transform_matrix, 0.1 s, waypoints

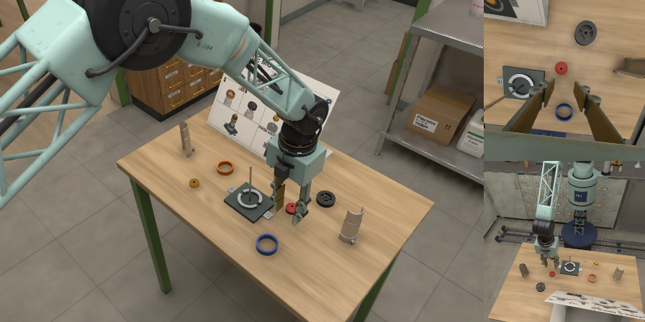R 942 -102 54, 0 0 -100, 0 -100 0, 54. Camera 354 -473 897, 53 49 -69, 68 -73 0
matrix: 1.000 -0.004 0.000 0.942 -0.004 -1.000 0.001 -0.102 0.000 -0.001 -1.000 0.054; gripper: 0.054

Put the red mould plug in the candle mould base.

matrix: 1.000 0.000 0.000 0.968 0.000 -1.000 0.000 -0.094 0.000 0.000 -1.000 0.052
